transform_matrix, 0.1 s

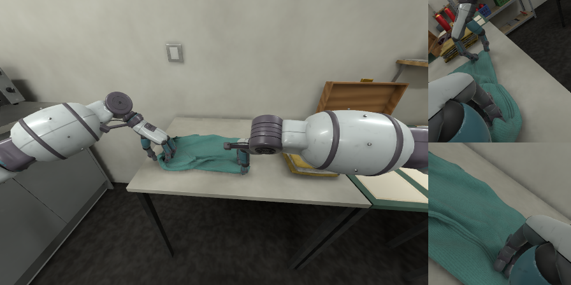R 698 -90 26, 0 0 -100, 100 2 0, 32, tips 21 32 153, 30 84 154, 6 84 154. L 722 258 35, 0 0 -100, 2 100 0, 33, tips 21 -31 153, 30 -84 155, 6 -84 154. Base. Head 3 35. Camera 266 5 444, 82 4 -57, 5 -100 0
right matrix: -0.018 1.000 -0.004 0.698 1.000 0.018 -0.001 -0.090 -0.001 -0.004 -1.000 0.026; gripper: 0.032; thumb: 0.021 0.032 0.153; index: 0.030 0.084 0.154; middle: 0.006 0.084 0.154
left matrix: -1.000 0.024 0.005 0.722 0.024 1.000 -0.004 0.258 -0.005 -0.003 -1.000 0.035; gripper: 0.033; thumb: 0.021 -0.031 0.153; index: 0.030 -0.084 0.155; middle: 0.006 -0.084 0.154
base: 0.000 0.000 0.000
head: 0.052 0.613

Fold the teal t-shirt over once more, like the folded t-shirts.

right matrix: -0.018 1.000 -0.003 0.698 1.000 0.018 -0.002 -0.090 -0.002 -0.003 -1.000 0.026; thumb: 0.021 0.031 0.153
left matrix: -1.000 0.024 0.005 0.722 0.024 1.000 -0.004 0.260 -0.005 -0.003 -1.000 0.035; gripper: 0.026; thumb: 0.021 -0.034 0.153; index: 0.030 -0.079 0.155; middle: 0.006 -0.079 0.154
